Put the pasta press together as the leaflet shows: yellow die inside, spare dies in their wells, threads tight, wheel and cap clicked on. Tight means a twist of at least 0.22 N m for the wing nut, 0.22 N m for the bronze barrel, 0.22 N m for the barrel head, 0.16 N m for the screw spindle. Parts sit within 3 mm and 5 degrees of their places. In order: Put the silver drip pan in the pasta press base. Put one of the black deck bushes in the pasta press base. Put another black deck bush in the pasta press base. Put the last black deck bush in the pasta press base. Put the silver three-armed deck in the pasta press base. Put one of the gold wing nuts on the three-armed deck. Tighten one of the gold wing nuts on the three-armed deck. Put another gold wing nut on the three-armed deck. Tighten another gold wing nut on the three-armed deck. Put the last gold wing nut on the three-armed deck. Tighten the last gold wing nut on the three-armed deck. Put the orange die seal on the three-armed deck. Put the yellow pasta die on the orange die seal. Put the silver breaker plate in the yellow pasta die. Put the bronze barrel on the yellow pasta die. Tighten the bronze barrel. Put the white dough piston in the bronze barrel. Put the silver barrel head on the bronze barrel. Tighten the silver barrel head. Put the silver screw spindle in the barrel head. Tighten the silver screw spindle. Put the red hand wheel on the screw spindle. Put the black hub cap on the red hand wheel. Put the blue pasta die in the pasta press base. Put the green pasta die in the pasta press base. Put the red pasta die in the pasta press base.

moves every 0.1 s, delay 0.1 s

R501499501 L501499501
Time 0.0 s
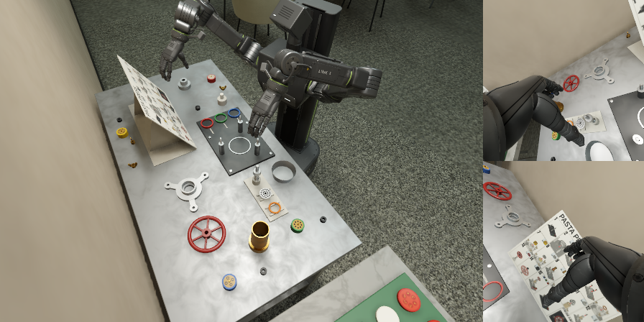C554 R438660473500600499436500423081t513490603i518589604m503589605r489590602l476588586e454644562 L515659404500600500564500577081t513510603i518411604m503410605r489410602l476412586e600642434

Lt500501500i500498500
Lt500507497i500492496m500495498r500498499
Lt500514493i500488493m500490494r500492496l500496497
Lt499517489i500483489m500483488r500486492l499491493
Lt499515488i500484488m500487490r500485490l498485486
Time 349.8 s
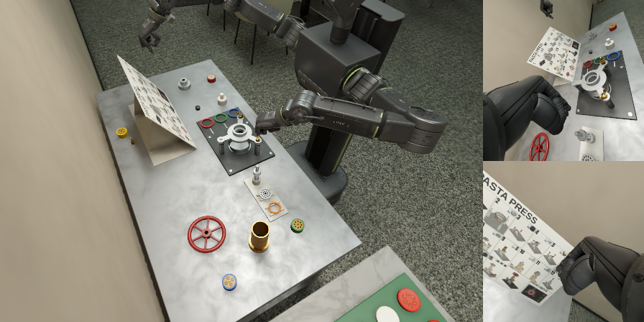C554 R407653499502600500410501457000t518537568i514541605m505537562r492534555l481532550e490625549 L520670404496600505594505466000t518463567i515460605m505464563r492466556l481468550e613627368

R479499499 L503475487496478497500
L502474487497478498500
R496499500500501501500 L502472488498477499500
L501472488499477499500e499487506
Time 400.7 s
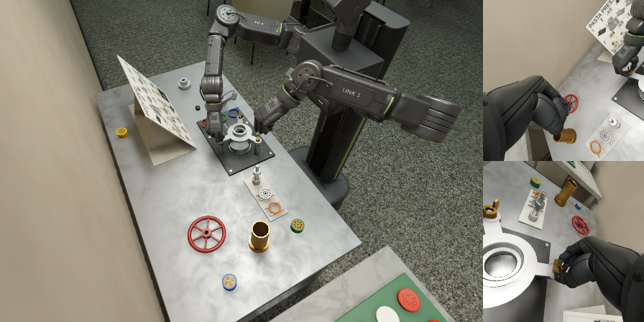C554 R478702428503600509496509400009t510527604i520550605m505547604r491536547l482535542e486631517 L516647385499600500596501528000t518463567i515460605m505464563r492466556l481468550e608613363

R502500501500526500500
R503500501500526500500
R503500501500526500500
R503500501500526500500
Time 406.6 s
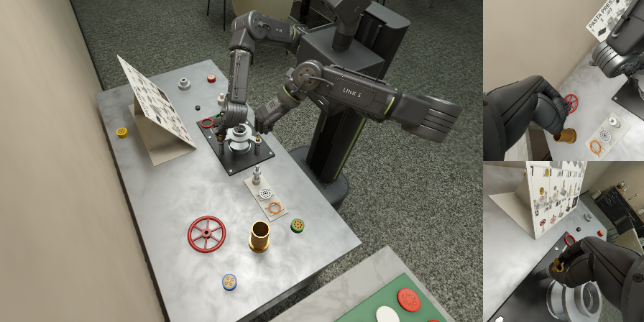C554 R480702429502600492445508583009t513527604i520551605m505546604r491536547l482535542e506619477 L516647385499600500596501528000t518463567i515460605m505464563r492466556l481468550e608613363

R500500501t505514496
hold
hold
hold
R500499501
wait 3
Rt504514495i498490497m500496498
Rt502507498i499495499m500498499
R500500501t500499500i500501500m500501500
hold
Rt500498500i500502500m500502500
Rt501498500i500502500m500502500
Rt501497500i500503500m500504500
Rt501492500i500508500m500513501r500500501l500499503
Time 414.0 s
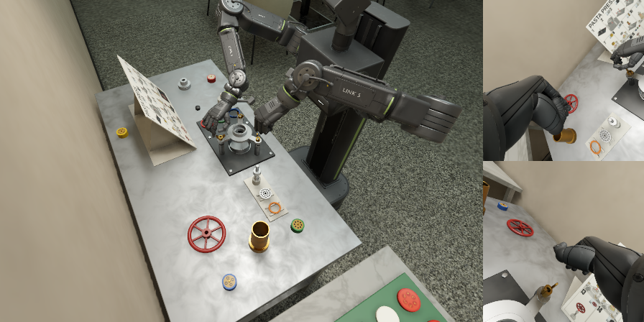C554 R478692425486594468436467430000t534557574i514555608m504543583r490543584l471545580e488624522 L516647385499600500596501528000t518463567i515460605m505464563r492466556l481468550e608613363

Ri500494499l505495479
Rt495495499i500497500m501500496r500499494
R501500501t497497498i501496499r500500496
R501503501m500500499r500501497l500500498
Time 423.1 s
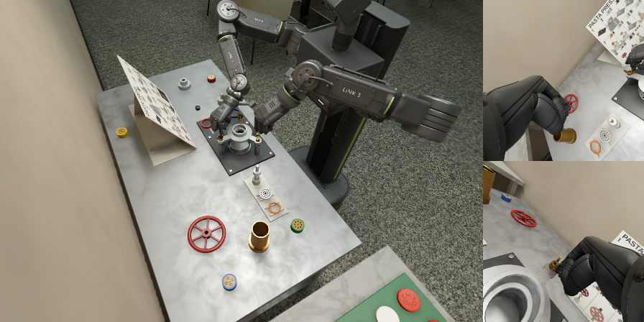C554 R479701432485594469437467430000t518536568i515535603m505536562r492534556l481532550e485634528 L516647386499600500596501528000t518463567i515460605m505464563r492466556l481468550e608613363

R503501495i499505502
R507502495
R509501494i498508503
R501500500i498509503
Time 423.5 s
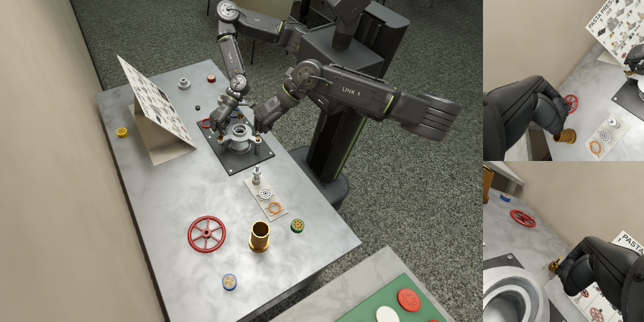C554 R478701432485594469436467430000t518536568i516533602m505536562r492534556l481532550e485634527 L516647386499600500596501528000t518463567i515460605m505464563r492466556l481468550e608613363

hold
Ri498511504
Ri498511504
Ri498512504
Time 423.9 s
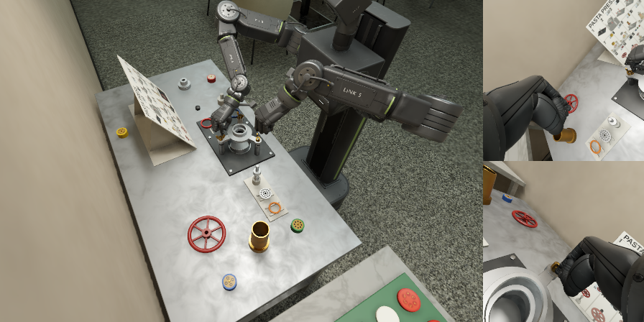C554 R480701432485594469437467430000t518536568i516534602m505536562r492534556l481532550e485635527 L517647385499600500596501528000t518463567i515460605m505464563r492466556l481468550e608613363

Ri498513504
R499501500i497515505
R501500500499501500500
R502500499i497516505
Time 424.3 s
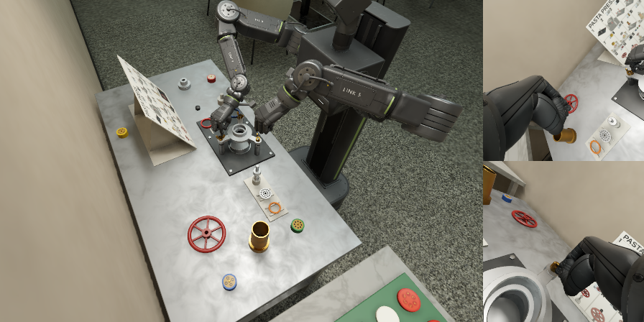C554 R479701432485594469437467430000t518536568i516534602m505536562r492534556l481532550e485635528 L516647386499600500596501528000t518463567i515460605m505464563r492466556l481468550e608613363

R503500497i497517505
R503500495i497518505
R504500494i496520505
R504500493
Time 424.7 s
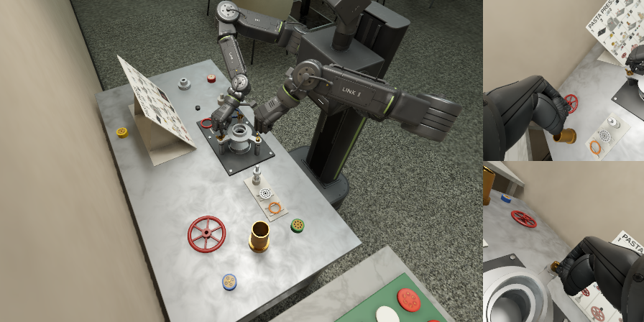C554 R480701432485594469436467431000t518537568i515536603m505536562r492534556l481532550e485635528 L516647386499600500596501528000t518463567i515460605m505464563r492466556l481468550e608613363

R504500492i496521505
R503500492
R501500492i496522505
R500500492
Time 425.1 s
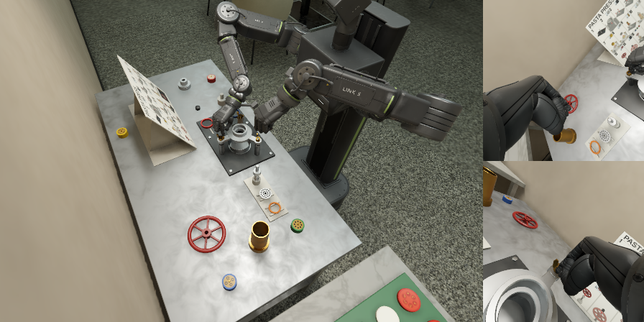C554 R481701431485594469436467431000t518537568i515536603m505536562r492534556l481532550e485635526 L516647386499600500596501528000t518463567i515460605m505464563r492466556l481468550e608613363

R499500492i496523505
R498500492
R496500493i496524505
R494500494i496523504
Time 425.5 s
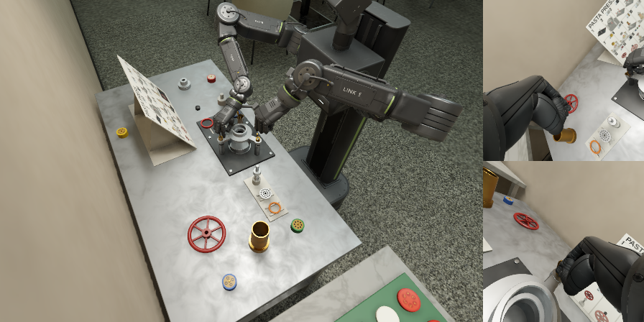C554 R482701429485594469436467430000t518537568i515537603m505536562r492534556l481532550e484635524 L517647386499600500596501528000t518463567i515460605m505464563r492466556l481468550e608613363

R495500496i497516501
R497499498i498510500
Ri499507500
Ri501493499
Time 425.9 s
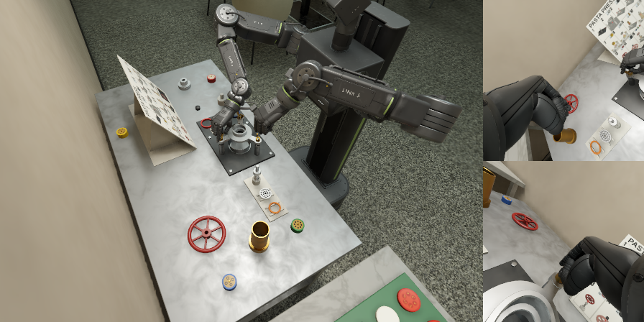C554 R480701427485594469436467431000t518537568i512558608m505536562r492534556l481532550e484635522 L516647385499600500596501528000t518463567i515460605m505464563r492466556l481468550e608613363

Ri502488498
Ri502489498
Ri501492498
Ri501495498
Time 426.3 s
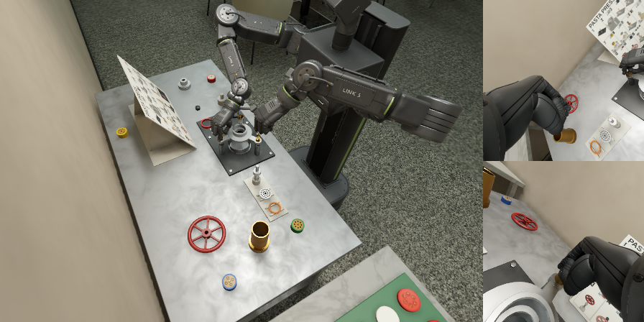C554 R480701426485594469436467431000t518537568i514545606m505536562r492534556l481532550e484635522 L516647385499600500596501528000t518463567i515460605m505464563r492466556l481468550e608613363

hold
Ri500501500
R500500500i499501500
R498499499
R497499499
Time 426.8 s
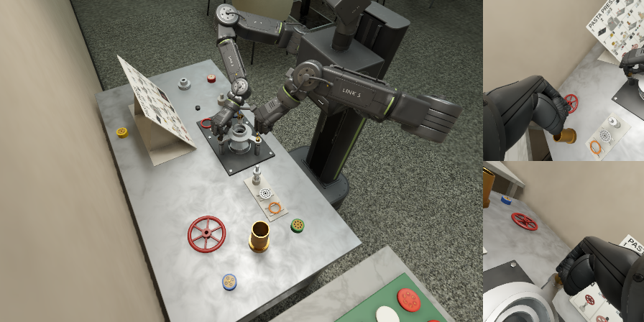C554 R480701426485594469436467431000t518537568i515539604m505536562r492534556l481532550e484635522 L516647385499600500596501528000t518463567i515460605m505464563r492466556l481468550e608613363

R496499499e501497497
R495500499
R495500500
R495499501
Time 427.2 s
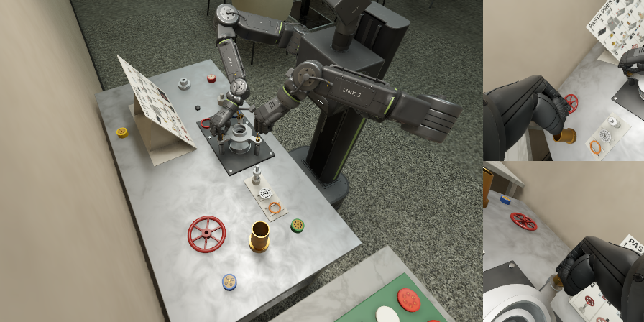C554 R479701426485594469436467431000t518537568i515538604m505536562r492534556l481532550e484635522 L516647385499600500596501528000t518463567i515460605m505464563r492466556l481468550e608613363

R494499502i499502501
R494499503
R494499504
R495499505i499505501
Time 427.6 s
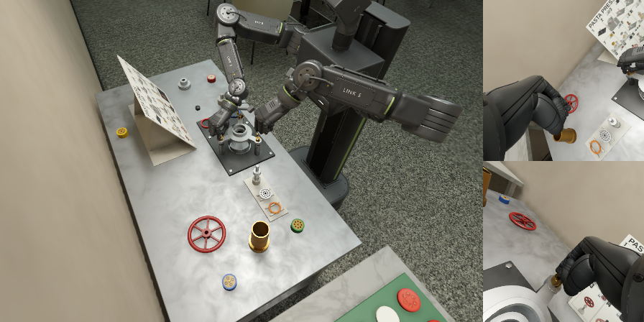C554 R477701426485594469436467431000t518537568i515537604m505536562r492534556l481532550e484635522 L516647385499600500596501528000t518463567i515460605m505464563r492466556l481468550e608613363

R495499505i499506502
R496499506i499505501
R496499507i499504501
R497500507
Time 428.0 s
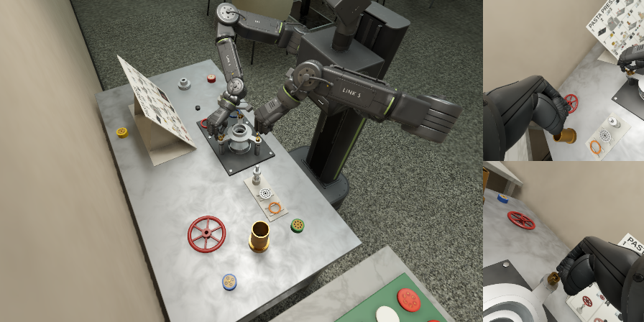C554 R475701427485594469436467431000t518537568i514542605m505536562r492534556l481532550e484635524 L516647385499600500596501528000t518463567i515460605m505464563r492466556l481468550e608613363

R498500506
hold
hold
R500499502i500499500
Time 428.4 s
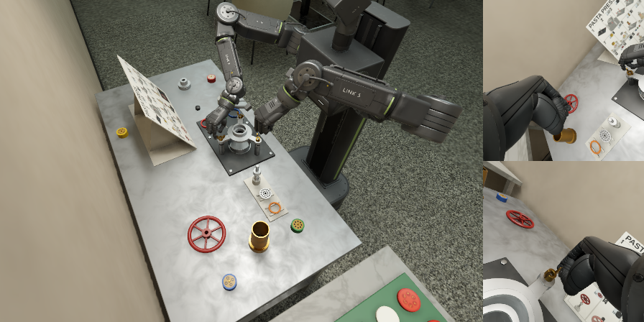C554 R475701428485594469436466431000t518537568i514544605m505536562r492534556l481532550e484635525 L516647385499600500596501528000t518463567i515460605m505464563r492466556l481468550e608613363

R500499502
hold
hold
Ri500498499
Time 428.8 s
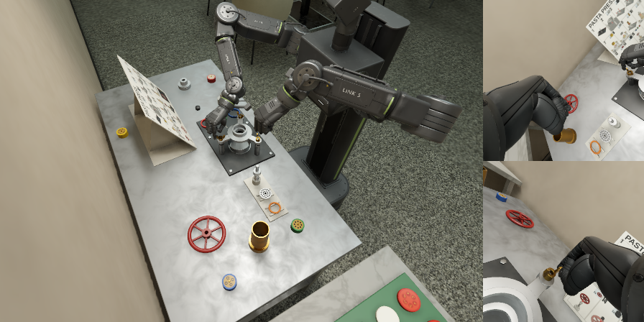C554 R474701429485594469436467431000t518537568i514544606m505536562r492534556l481532550e485635526 L516647385499600500596501528000t518463567i515460605m505464563r492466556l481468550e608613363

R501499500i500497499
R502500498i500496499
R504500496i501496499
R505500496500499499500
R506500497i501496499
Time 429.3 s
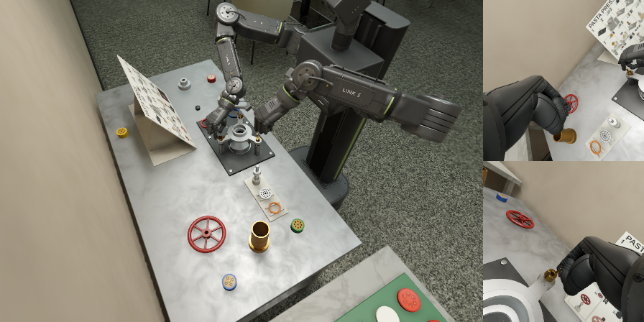C554 R475701428485594469436467431000t518537568i514542605m505536562r492534556l481532550e484635525 L516647385499600500596501528000t518463567i515460605m505464563r492466556l481468550e608613363

R506500499
R506500501500500500500i500499500
R505500502i500501500
R502500504
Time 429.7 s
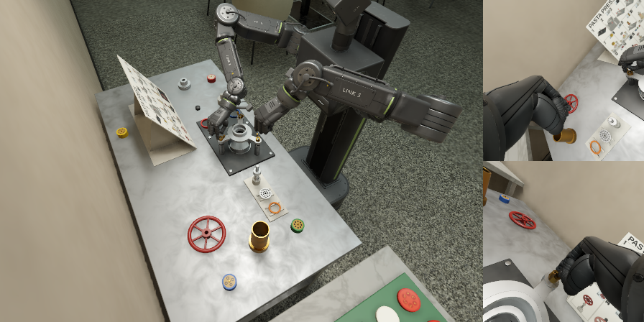C554 R477702427486594469436467430000t518537568i515540605m505536562r492534556l481532550e484635524 L516647385499600500596501528000t518463567i515460605m505464563r492466556l481468550e608613363

R500499505
R499499507i499500500
R499499508
R499499509
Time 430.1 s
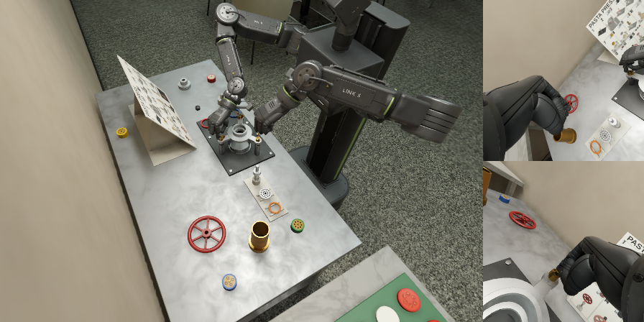C554 R477702428486594469436467430000t518537568i514542605m505536562r492534556l481532550e484635525 L516647385499600500596501528000t518463567i515460605m505464563r492466556l481468550e608613363

R499500509e501497505
R500500509i500496499
R501500509
R503499509i501495498
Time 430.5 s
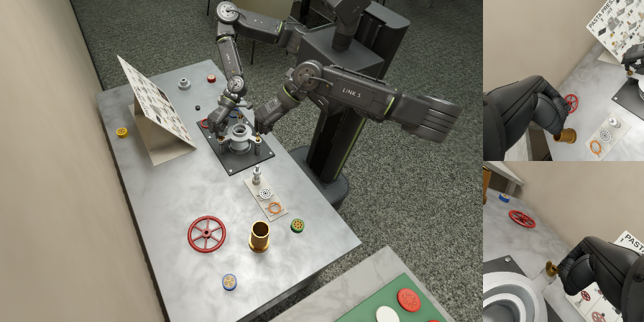C554 R476702431486594469436467430000t518537568i514544606m505536562r492534556l481532550e485635527 L516647385499600500596501528000t518463567i515460605m505464563r492466556l481468550e608613363

R504499509
R505499508
R506499506i501493498
R506499505i501492498
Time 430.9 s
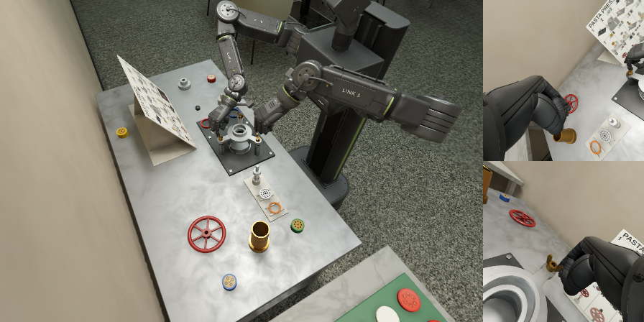C554 R477702432486594469436467430000t518537568i514544605m505536562r492534556l481532550e485635529 L516647385499600500596501528000t518463567i515460605m505464563r492466556l481468550e608613363

R506499504
R507499503
R508499502i501492497
hold
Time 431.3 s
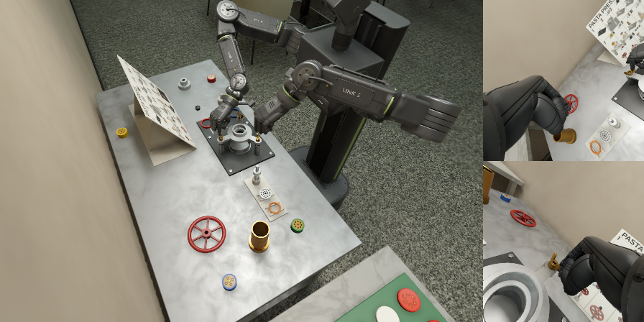C554 R479702433486594469436467430000t518537568i514541605m505536562r492534556l481532550e485635530 L516647385499600500596501528000t518463567i515460605m505464563r492466556l481468550e608613363

hold
Ri501495498
R502500501
hold
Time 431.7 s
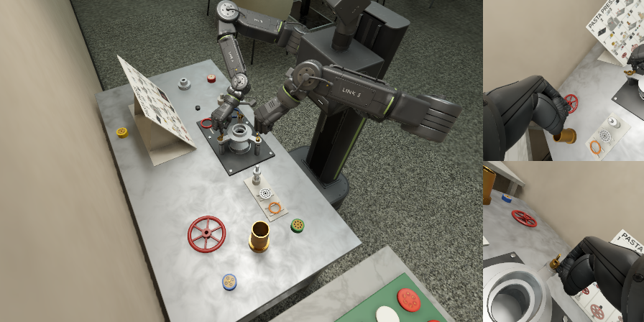C554 R480702434486594469436467430000t518537568i515538604m505536562r492534556l481532550e485635530 L516647386499600500596501528000t518463567i515460605m505464563r492466556l481468550e608613363

Ri500498499
hold
R500499499i500499500
R498499498500500501500i499500500
R497498496i500501500
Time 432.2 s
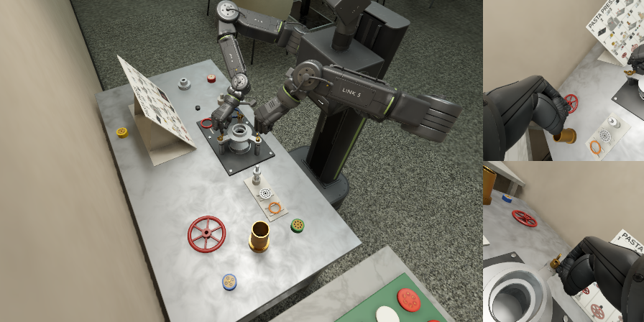C554 R480702433486594469436467430000t518537568i515537603m505536562r492534556l481532550e485635530 L516647386499600500596501528000t518463567i515460605m505464563r492466556l481468550e608613363

R499498496
R502499496i499500500
R505499497i500500501
R506499496
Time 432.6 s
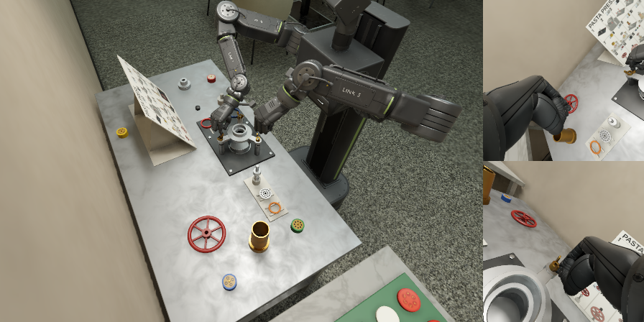C554 R479701432485594469436467430000t518537568i515536603m505536562r492534556l481532550e485635528 L516647386499600500596501528000t518463567i515460605m505464563r492466556l481468550e608613363

R507500495i499503501
R506500494i499502500
R506500494
R505500494i499503501
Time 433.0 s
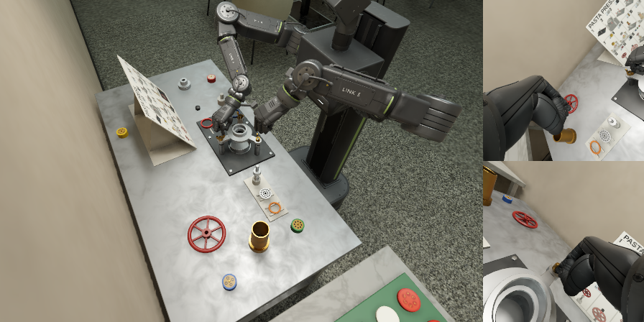C554 R481701431485594469436467430000t518536568i515536603m505536562r492534556l481532550e485635526 L516647386499600500596501528000t518463567i515460605m505464563r492466556l481468550e608613363

R505500494i499505501
R504500493
R503500493i499505502
R502500493i499506502
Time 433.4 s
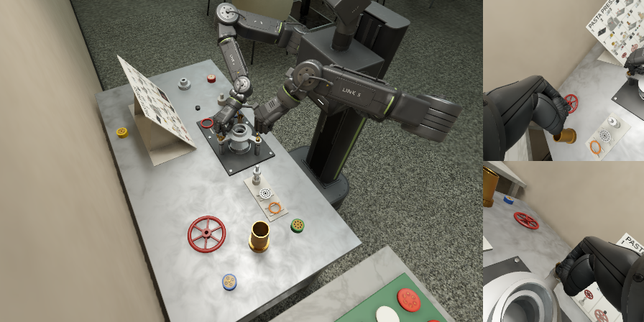C554 R482702429485594469437467430000t518536568i515536603m505536562r492534556l481532550e484636524 L516647386499600500596501528000t518463567i515460605m505464563r492466556l481468550e608613363

R500499494e500497492
R499499494i499507502
R498499495
R498499496
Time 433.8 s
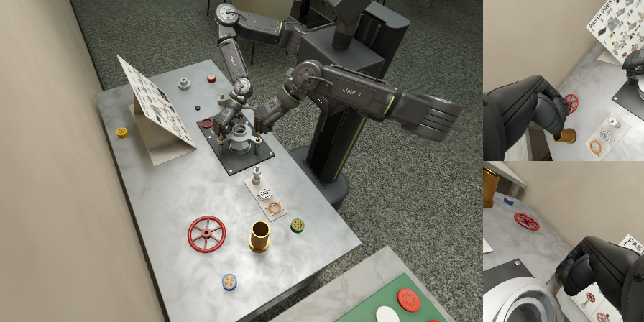C554 R482702427485594469437467430000t518537568i515537604m505536562r492534556l481532550e484635522 L516647386499600500596501528000t518463567i515460605m505464563r492466556l481468550e608612363

R497499497
R496499498i498507502
Ri498508502
hold
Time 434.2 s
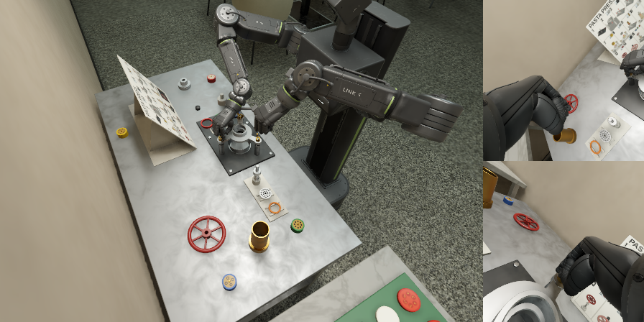C554 R481702426485594469437467430000t518537568i515538604m505536562r492534556l481532550e484635521 L516647385499600500596501528000t518463567i515460605m505464563r492466556l481468550e608612363

R499500500i498508502
Ri498508502
Ri498509502
hold
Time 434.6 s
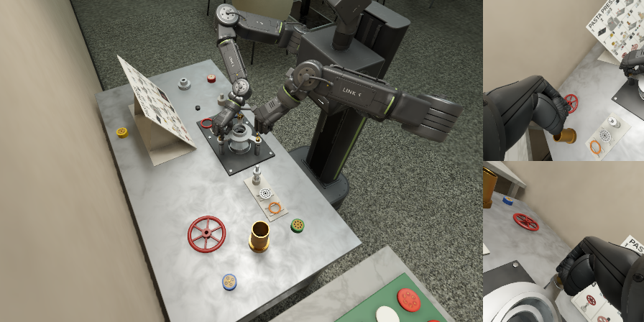C554 R481702426485594469437467430000t518537568i515539604m505536562r492534556l481532550e484635521 L516647385499600500596501528000t518463567i515460605m505464563r492466556l481468550e608612363

Ri498509502
hold
hold
hold
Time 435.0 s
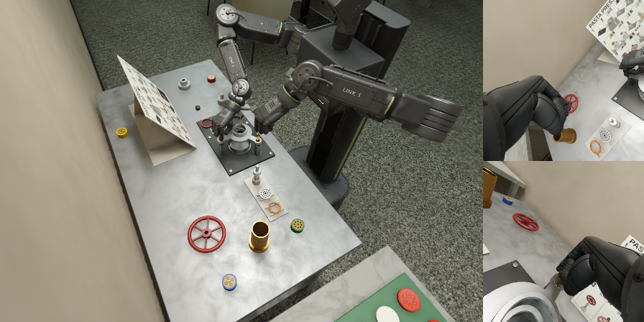C554 R481702426485594469437467430000t518537568i514541605m505536562r492534556l481532550e484635521 L516647385499600500596501528000t518463567i515460605m505464563r492466556l481468550e608612363

hold
hold
R498499501
R497499501
